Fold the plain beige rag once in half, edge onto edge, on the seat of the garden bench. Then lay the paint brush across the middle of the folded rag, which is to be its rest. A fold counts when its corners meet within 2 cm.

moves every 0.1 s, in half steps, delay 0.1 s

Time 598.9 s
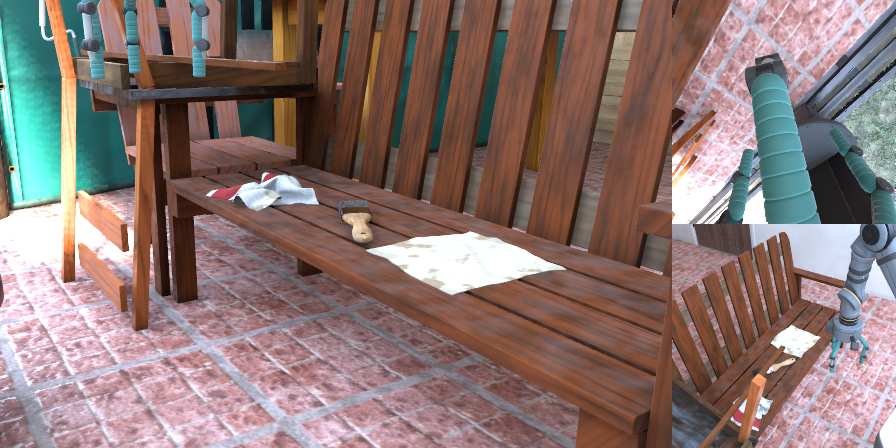C515 R439514475500600500544500410128e424383471

hold
B500498500
B501492500
B503483500
B504474500
B504465500
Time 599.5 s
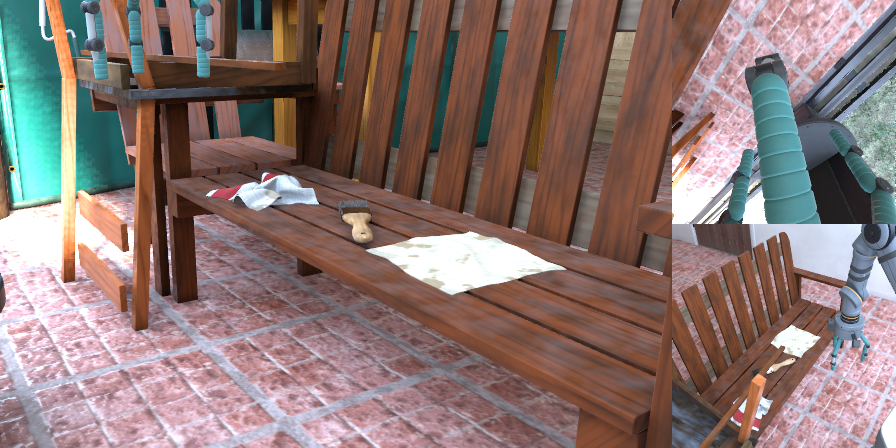C515 R443514470500600500544500410128e428383466

B505458500
B506452500
B507446499
B508441499
B508437500
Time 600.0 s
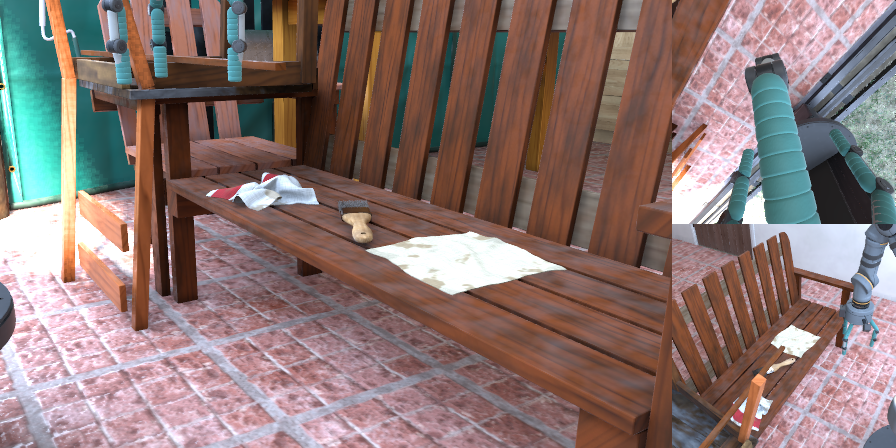C515 R456514449500600500544500410128e439383448

B509434500
B509432500
B509431500
B509431500
B509432499
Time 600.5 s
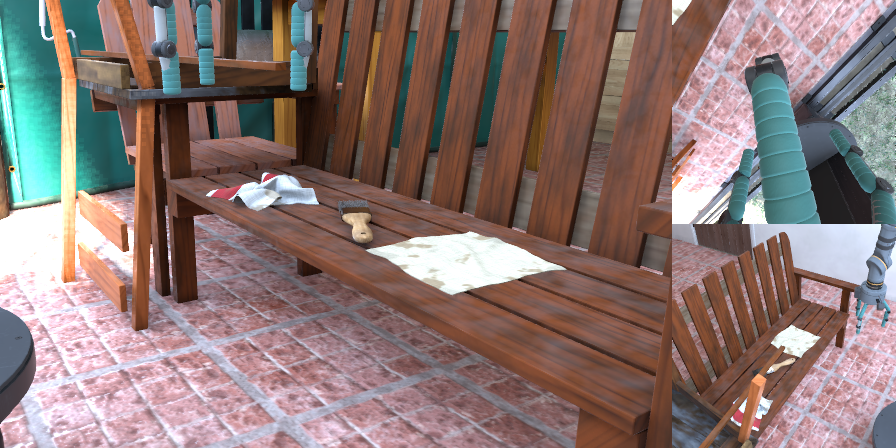C515 R476514418500600500544500410128e459383418

B509434499
B508438500
B508442500
B507447500
B506453500
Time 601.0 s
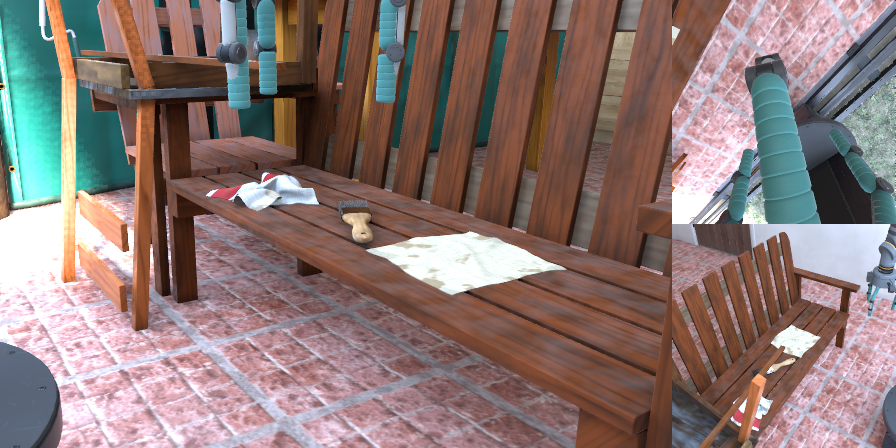C515 R497515387500600500544500410128e482383383

B506460500
B505467500
B503475500
B502484500
B501493500
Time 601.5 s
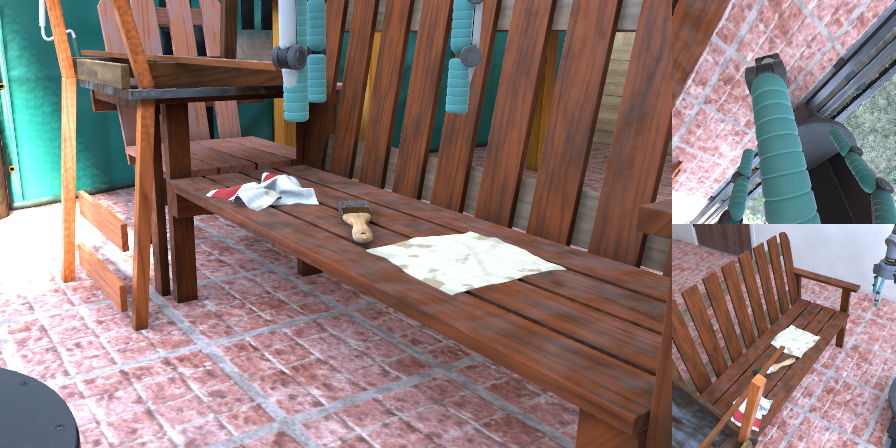C515 R506514373500600500544500410128e491383369

hold
hold
hold
hold
R502500530503506500460
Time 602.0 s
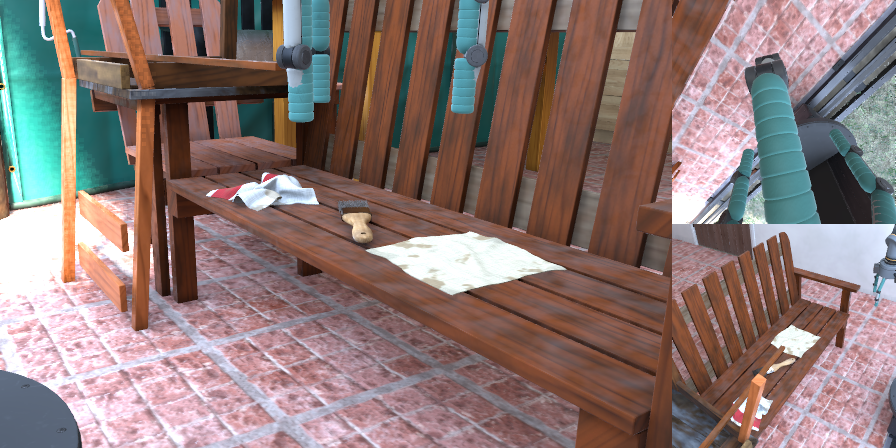C515 R506514373500600500544500410128e491383369

R503502561506512500460
R505504585507514501460
R507504597510518501460
R508502604511520500460
R508502607511520500460
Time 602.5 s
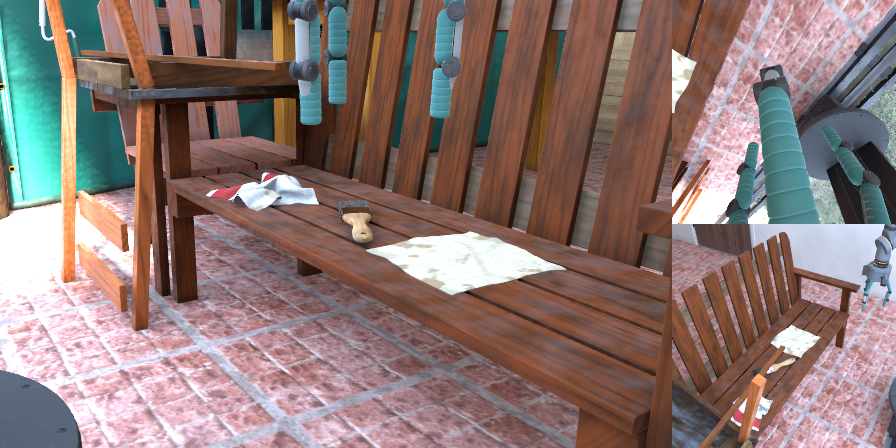C515 R507515393500600506532506405105e491385379

R510502609513520501460
R508502610513520501460
R510500609513520501468
R510500609513520501500
R510502609511520500500
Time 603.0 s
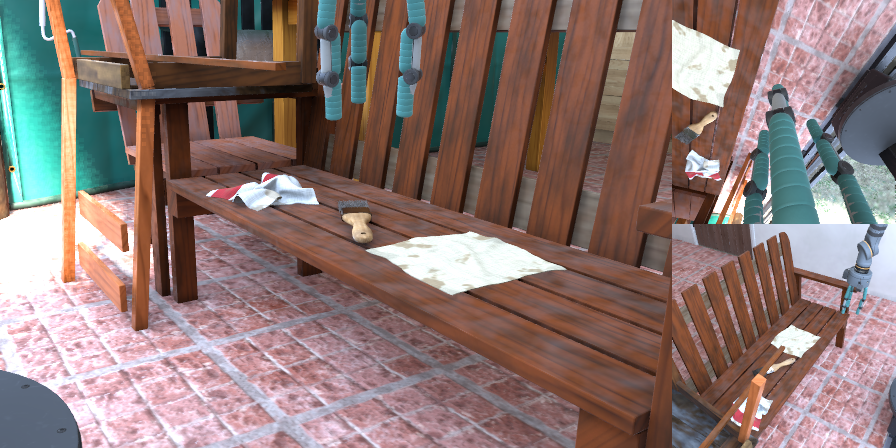C515 R509516422501599515513515402060e490388395

R510502609511520500500
R510500609511520500500
R510500606513520501500
R510502606513520501500
R510502609511522500500
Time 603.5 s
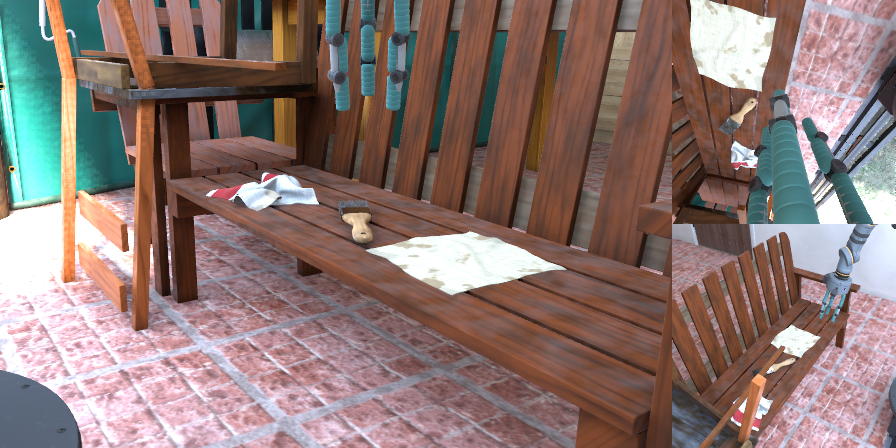C515 R510517451503597525494525403050e488393411

R511502607511522500500
R510500603511520500500
R508500588510516498500
R507500571508512497500
R505500538504508498500
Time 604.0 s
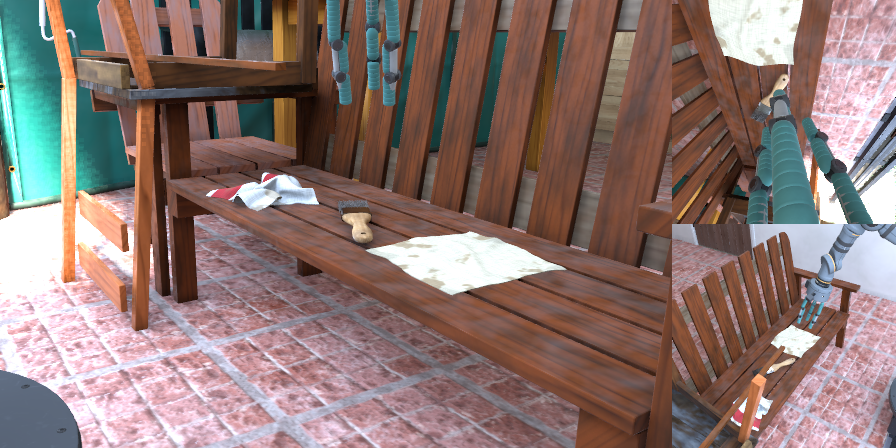C515 R512518477508594532477533408050e485399428

R505498513
hold
hold
hold
R500506500
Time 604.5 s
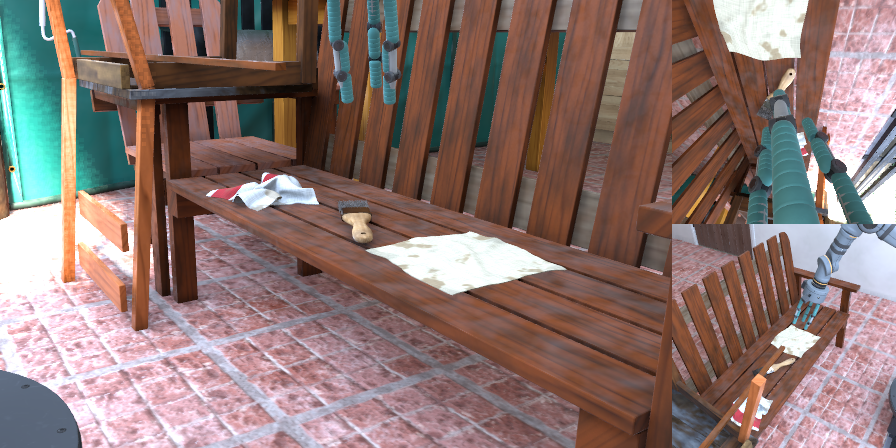C515 R512518481509594533475534409050e484400431

R500516500e501518496
R500528500e498528496
R501538499e500538497
R500546500e503544500
R500546500e503544500
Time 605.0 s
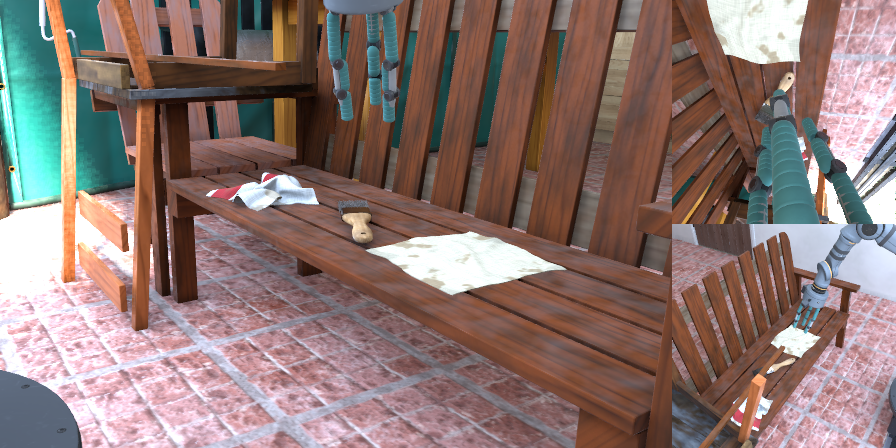C515 R512527480509594533475534409050e484408430

R500538500e500538500
R500538500e500538500
R500538500e501538499
R500534500e500534500
R500532500e499534499
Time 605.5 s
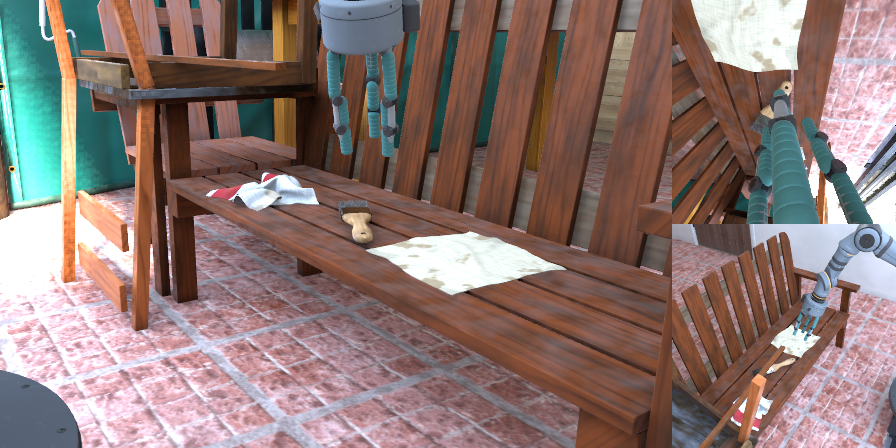C515 R512536481509594533475534409050e485417430

R500538500e500538500
R501538499e500538500
R500540500e500538500
R499538501e500538500
R500534500e500534500
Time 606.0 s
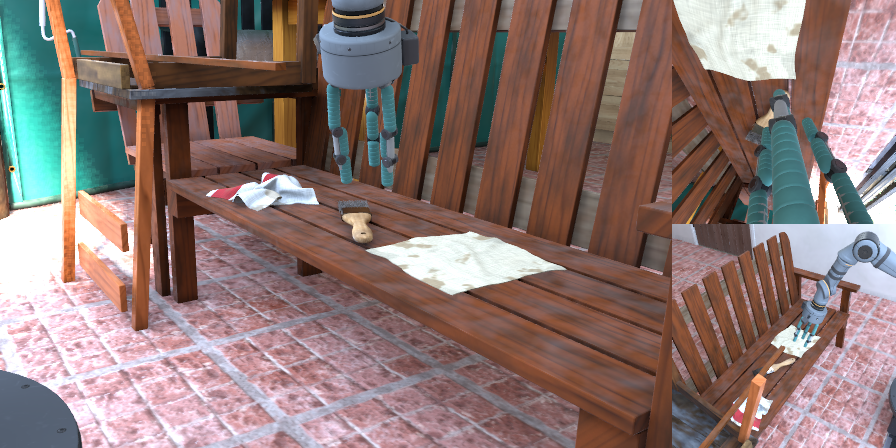C515 R512548481509594533475534409050e485429430

R501534499e500534500
R500536500e500536500
R500536500e500536500
R500534500e499534499
R500538500e500538500
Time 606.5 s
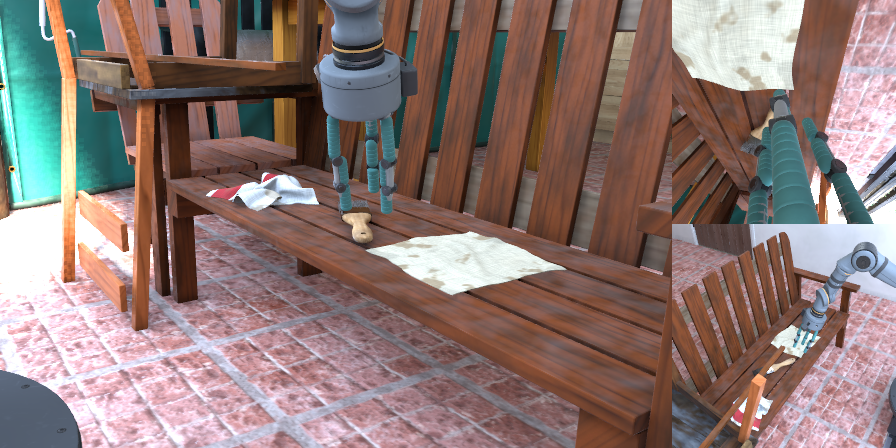C515 R512557480509594533475534409050e485439430

R500538500e500536500
R500534500e500534500
R500526500e499528499
R500516500e496518499
Re497508500
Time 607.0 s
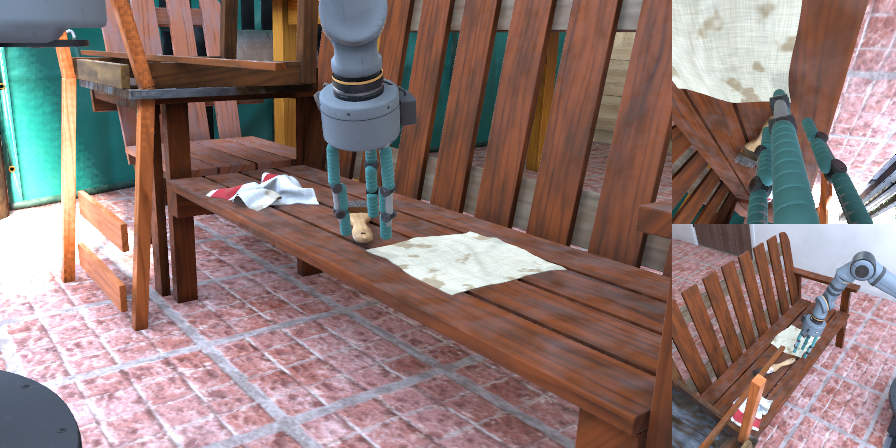C515 R512565480509594533475534409050e484446430

hold
hold
hold
hold
R500502500500500500476
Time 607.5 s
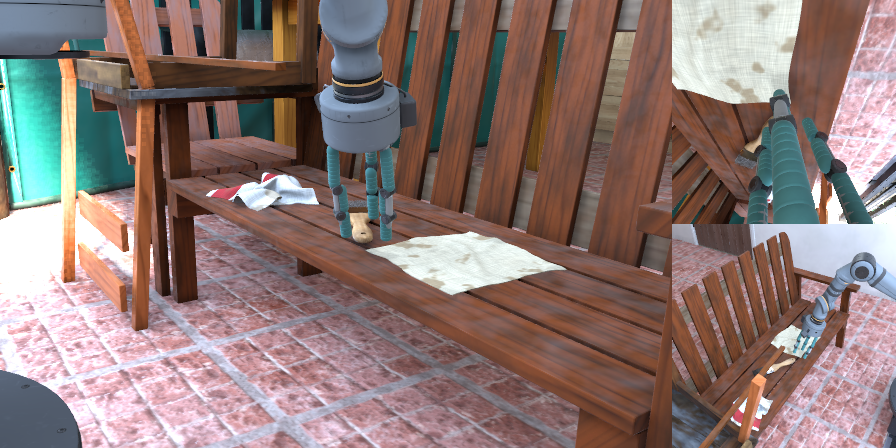C515 R512565480509594533475534409050e484447430

R500506503
R502510504501500499500
R502512504
R503510503500500497500
R502510504
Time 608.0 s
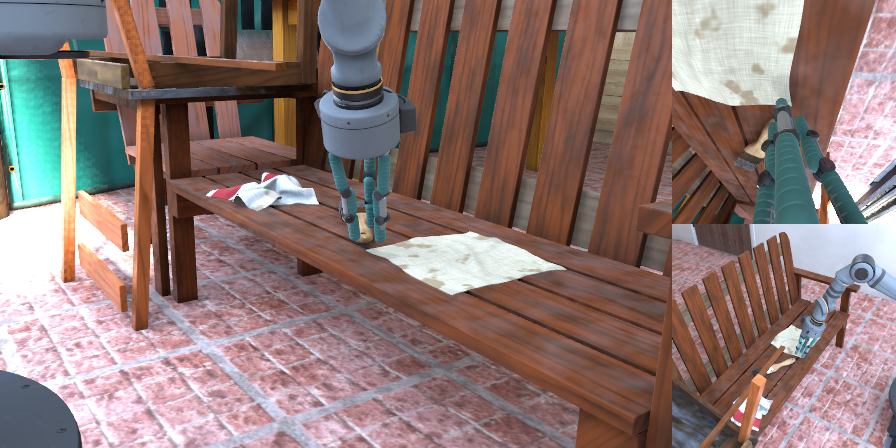C515 R513567481510594533476535409026e484449430

R502510504
R504510504
R504510504500500497500
R502510504
R500510503
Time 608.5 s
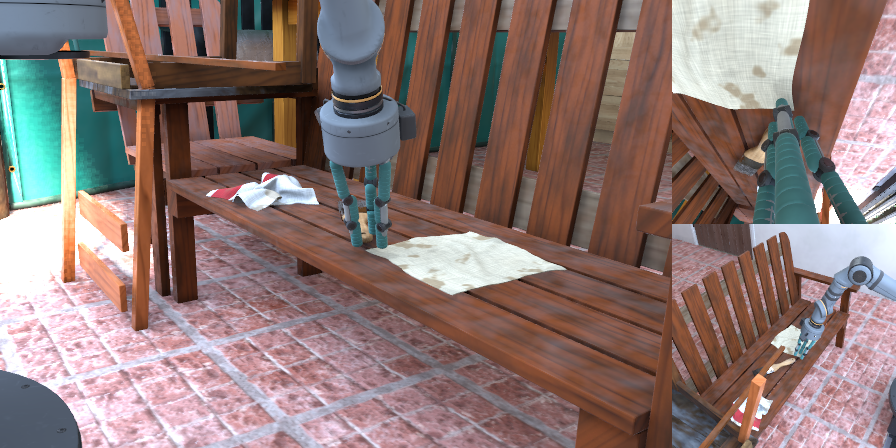C515 R513570482511594533476535409026e485451432

R500510500
R501510499
R500510500
R500500500
hold
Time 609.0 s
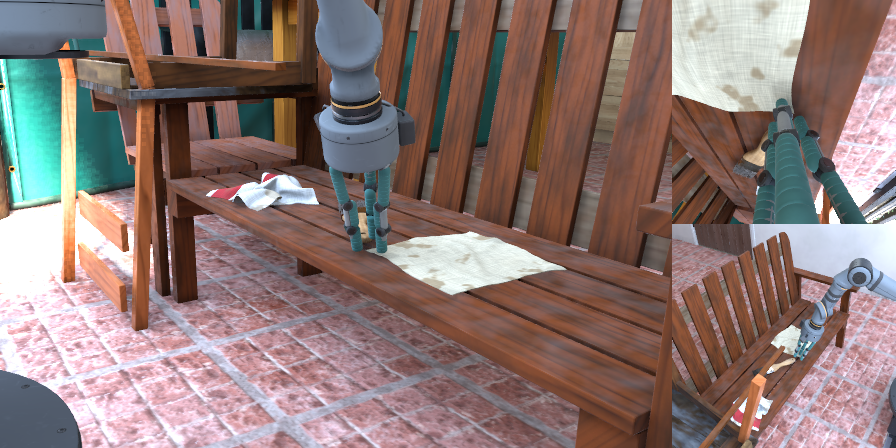C515 R513571482511594533476535409026e485453432

hold
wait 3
R500504500
R503506497500500500495
R504506496
R506506494499500499491
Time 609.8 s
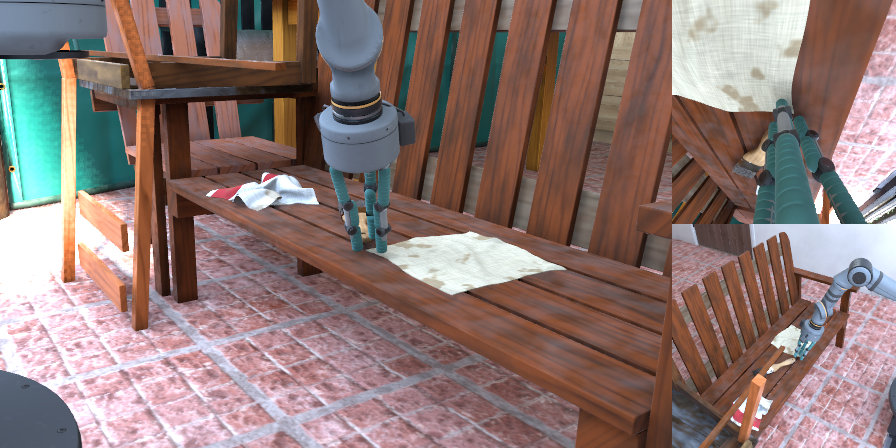C515 R514572482511594533476535409021e485453432

R504506496
R504506496499500499493
R504506496
R504506496500500497495
R504506496
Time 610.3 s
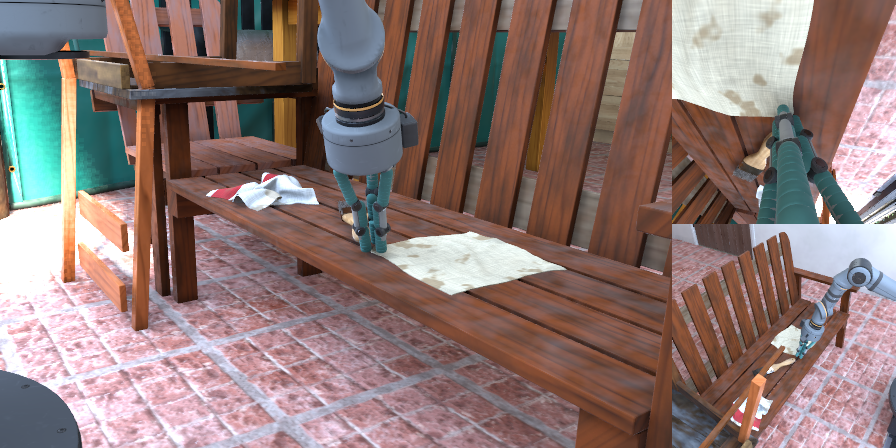C515 R515572481513594532477535409009e486453432

hold
R501502499499500499495
R504500498
R510490498
R518480501
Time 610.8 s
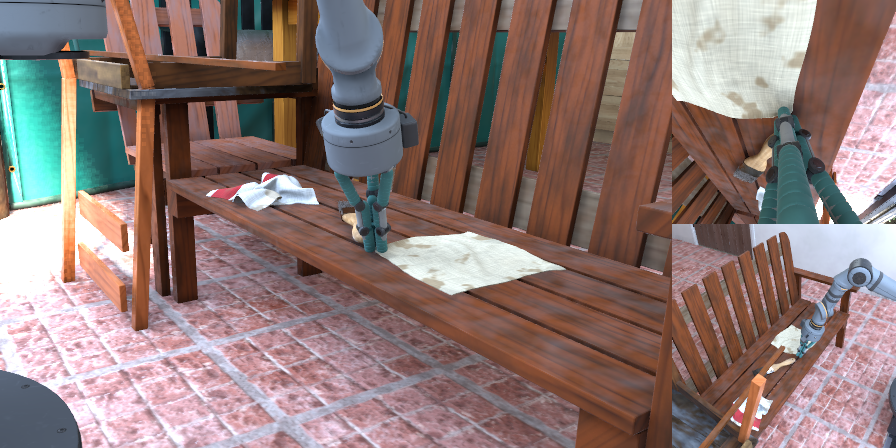C515 R516572481514594532478534409004e486453432

R530468501501504501500
R537462499503508503500
R525474497501506501500
hold
hold
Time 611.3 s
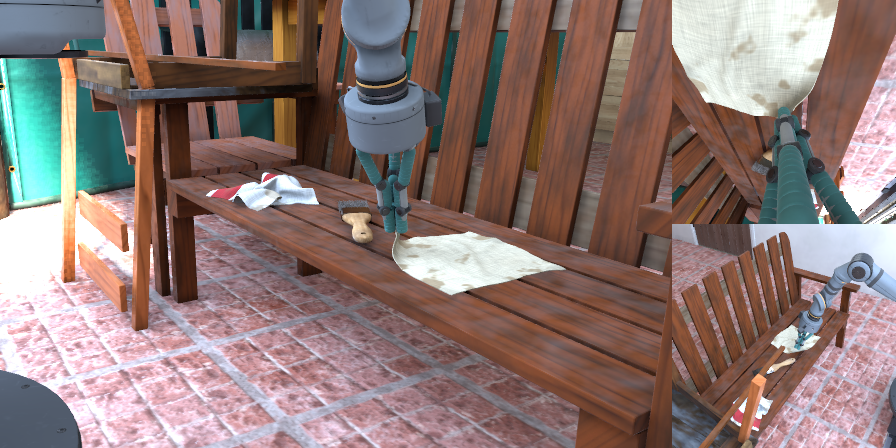C515 R523565480514593533474535410003e487449431

hold
R528482494501508501500
R555464483506516503500
R566460466507518504500
R565470455507518504500
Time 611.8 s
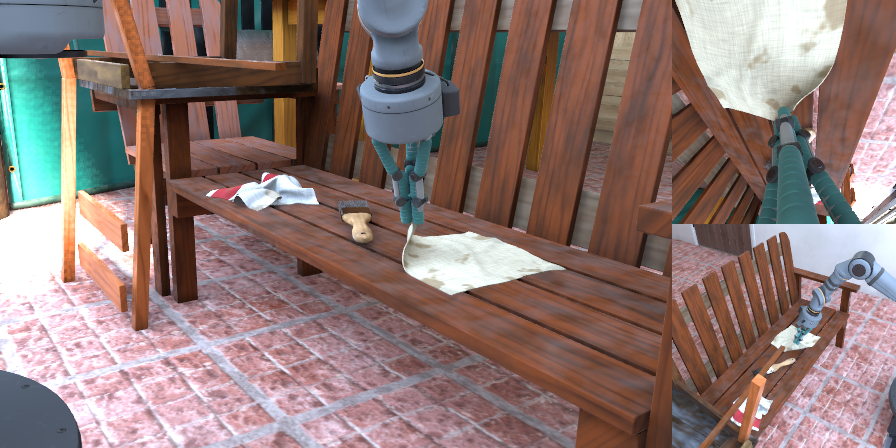C515 R532559477516593534465538414003e490447426

R558482445507518504500
R552488436507518504500
R543494428507518504500
R536500424507518504500
R526508420507518504500
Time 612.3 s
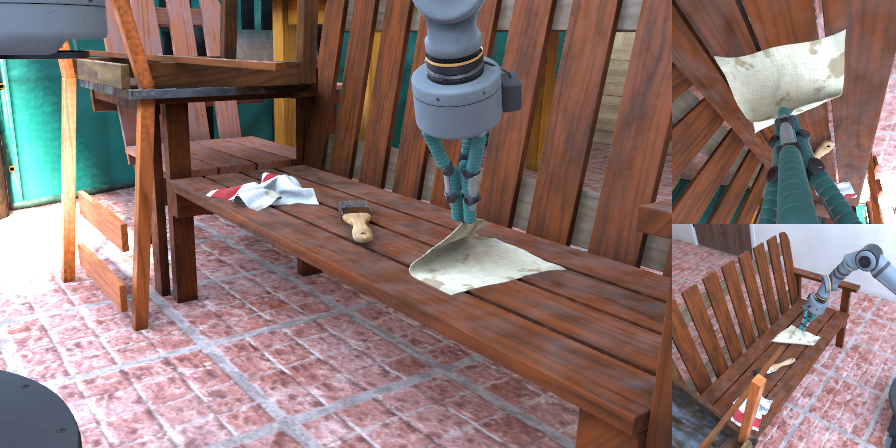C515 R544556461518591537451541423003e496446415

R515514420507518504500
R500526425507518504500
R483538437506518506500
R468546458506518506500
R458548477507518504500
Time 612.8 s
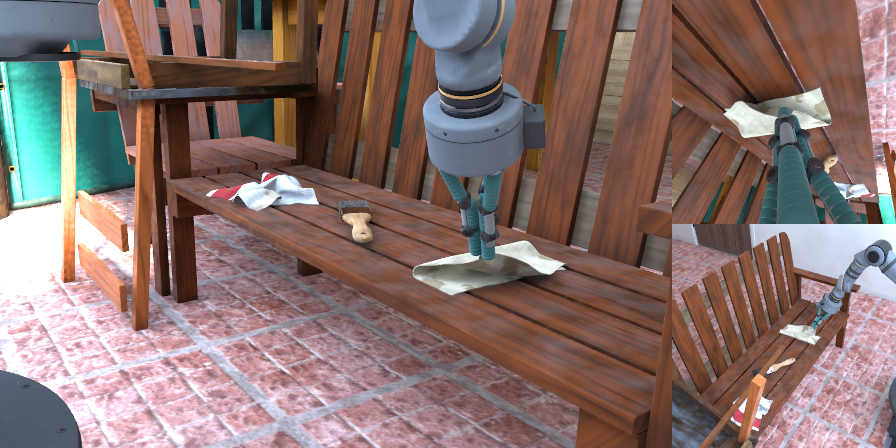C515 R545563442520590539437543435003e501446399

R460540490507518504500
R469528495507518504500
R480516500
hold
hold
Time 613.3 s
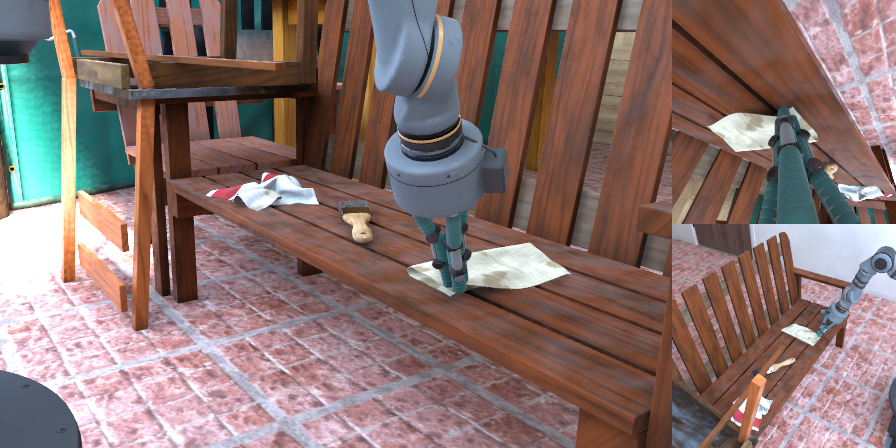C515 R537571440524588541428544446002e497453393

hold
hold
R500496500500502500516
R500490500500502500538
R498482496496496502500
R498476493490492504540
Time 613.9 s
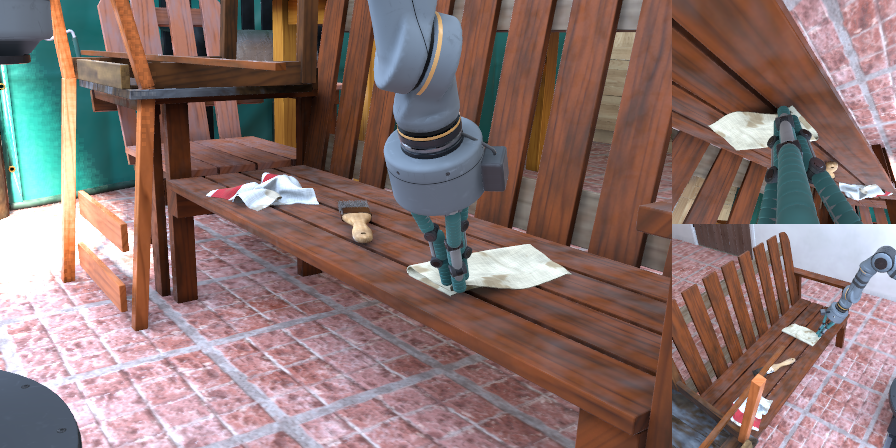C515 R537570440524588541428544447009e497452393

R499476499487488505540
R500482503485486505540
R500484503485486505500
R497486506485486505500
R500486506485488505500
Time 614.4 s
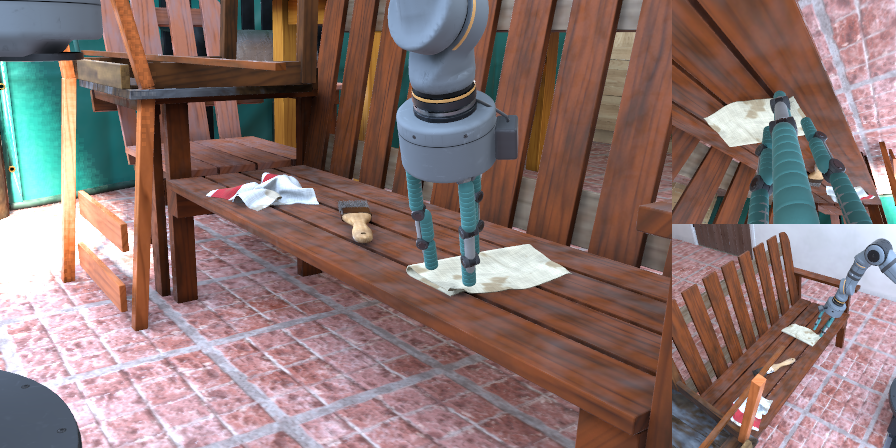C515 R537564440516593533433535434051e499444402

R503488506482488505500
R504490501486490503500
R503496497
R500500497497500500500
hold
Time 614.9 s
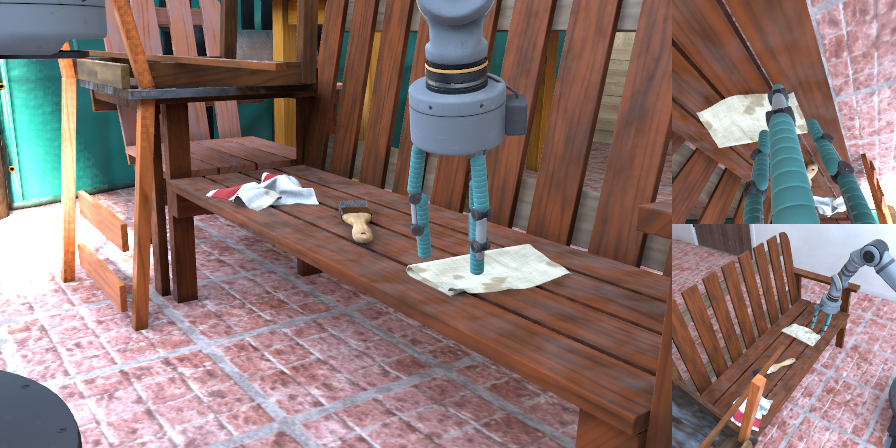C515 R538561440510597524439525425064e497443408

hold
R499500504500500500516
R491500524497498500500
R483500550494494500500
R474502574493492502500
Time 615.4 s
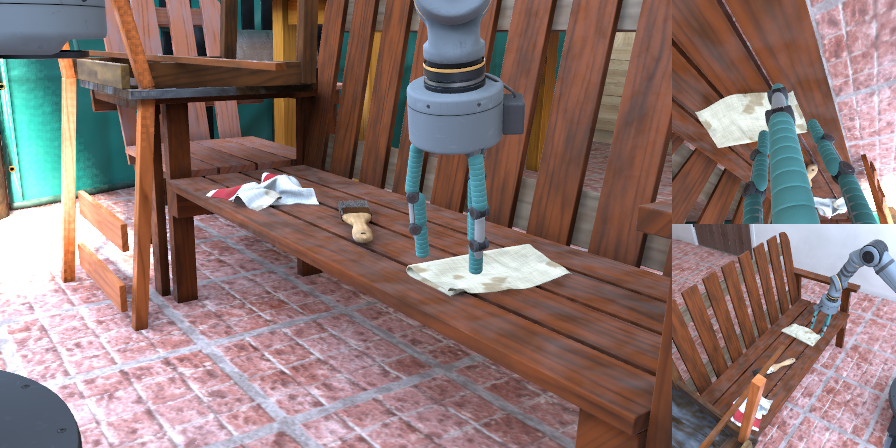C515 R536561444510597522439523424072e495443413

R468502586492492503500
R465500591489492503500
R466500594489492503500
R466502594490490502500
R464504596492490503500
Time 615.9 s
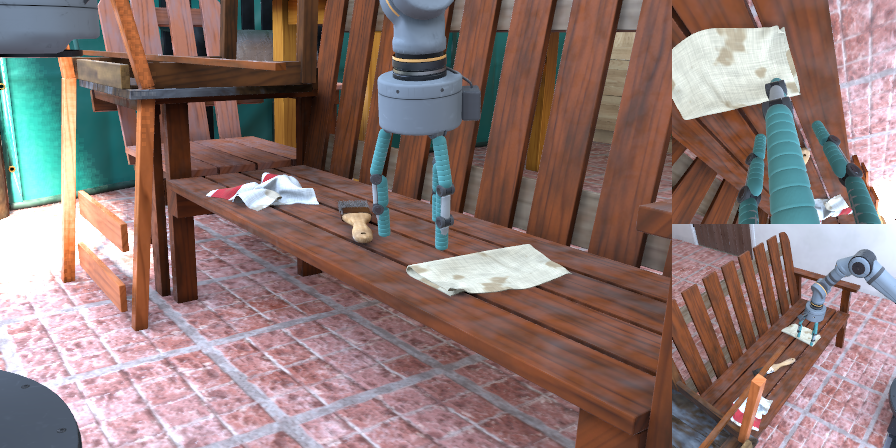C515 R527561468506599513445514418080e488449433

R464506596492490503500
R466508594490492502500
R467510593490492502500
R468512588493490502500
R474512574496492502500
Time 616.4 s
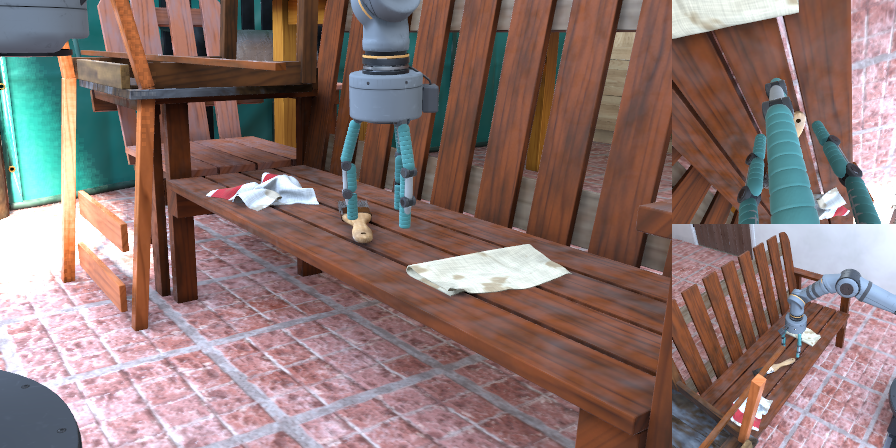C515 R518563490502600505451505413080e481462448

R482508560496494502500
R491504536
R498502514
R503498503501500499500
hold
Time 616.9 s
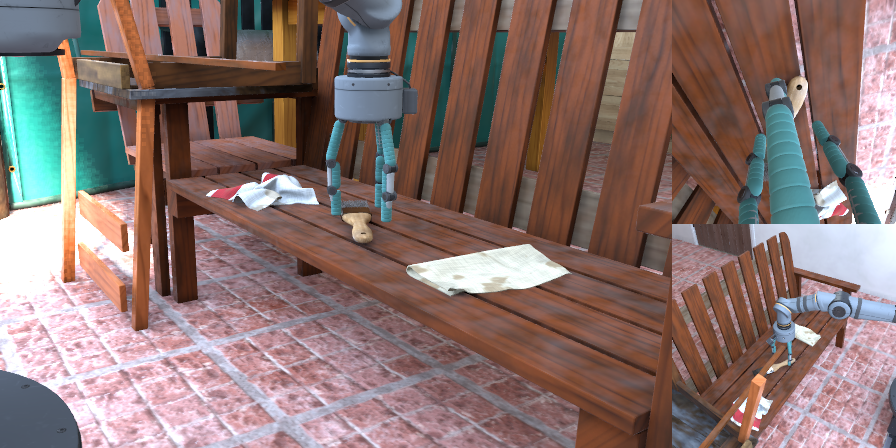C515 R513565503501600501455501411080e477479456

R500502503
R502512504501500499500
R502528507504500498500
R500532506
R502530504501500499482
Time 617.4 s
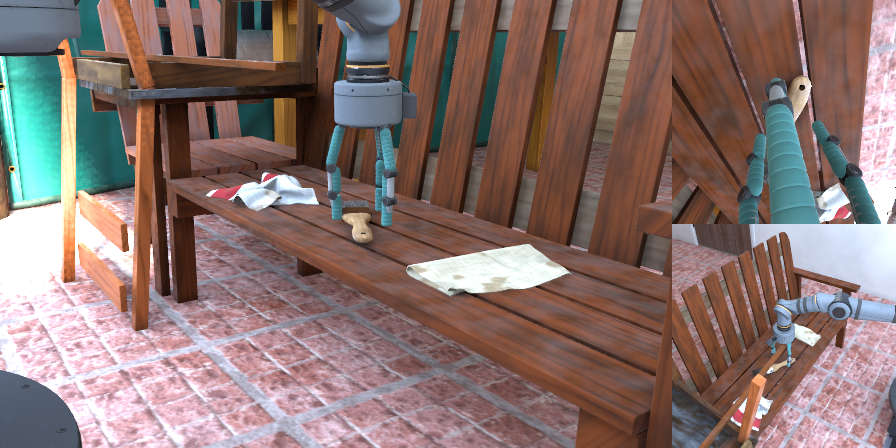C515 R513568504502600502456503410080e477480456

R499518504
R496508502500500500460
R496498502500500500460
R494500500500500500460
R494500500
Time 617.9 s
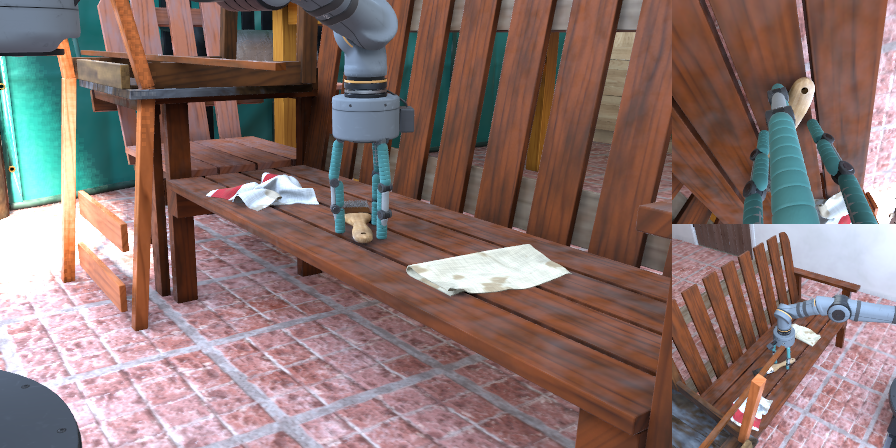C515 R513572504502600503455503411061e477483457

hold
hold
R500500500500500500460
hold
hold
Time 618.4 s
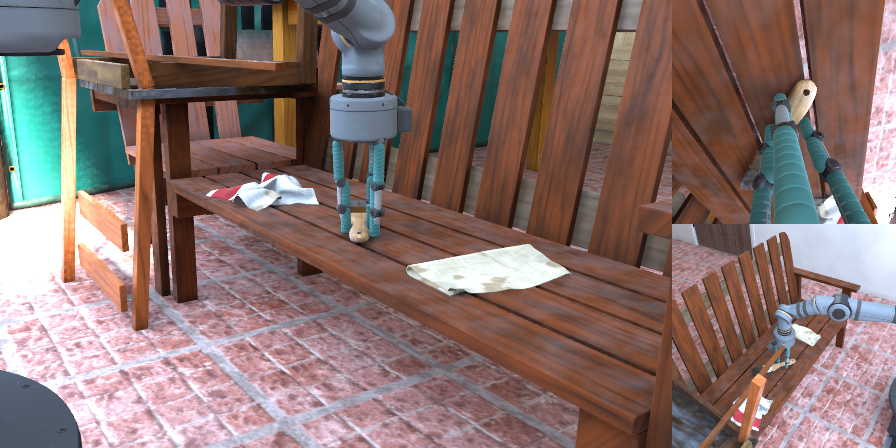C515 R512572504502600503456503411039e477481457

hold
R501478496
R505456491
R522444471500496500500
R540450449500492500500
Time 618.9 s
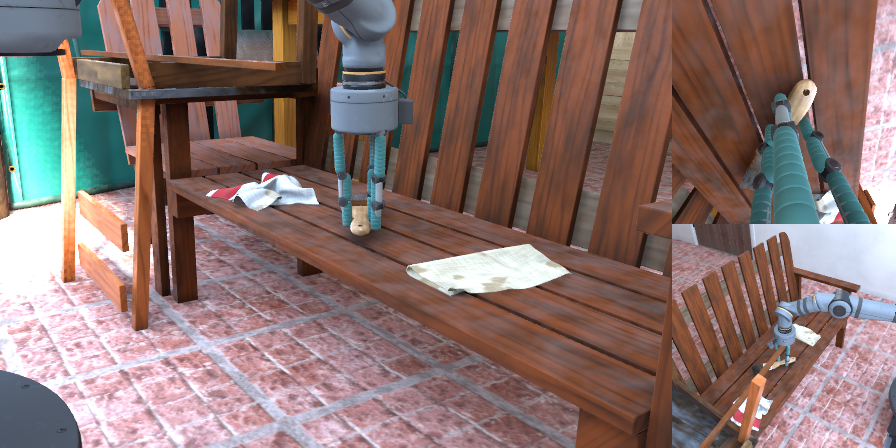C515 R513566503503600503456504410039e478473455

R559466429500484500500
R567486418500476500500
R571500413500472500500
R571498413501472499500
R571498413500474497500
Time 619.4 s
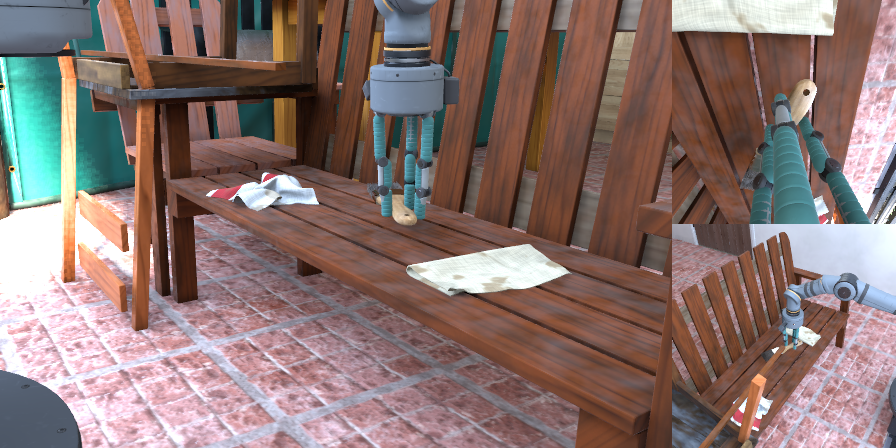C515 R528560485503600504472504404039e487465444

R573498415500474497500
R573498415500472497500
R574500413501474499500
R571506416501476499500
R566514422500478497500
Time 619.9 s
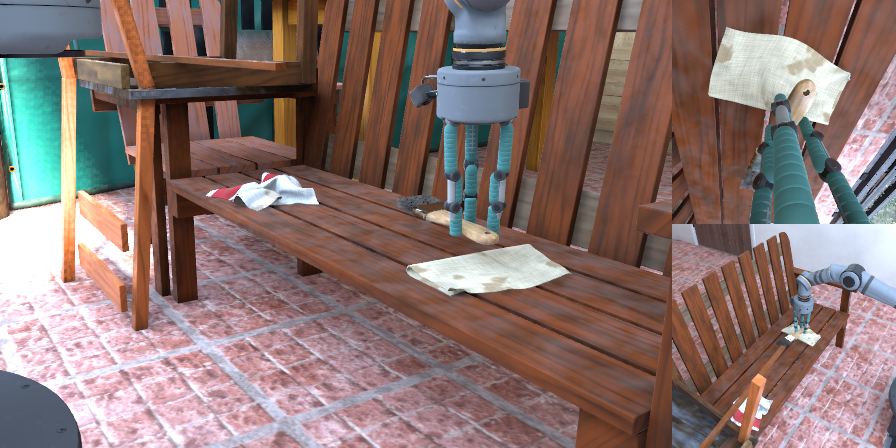C515 R550560459503600505500505400039e502468424

R554520438500486497500
R540522455
R522516474
hold
hold
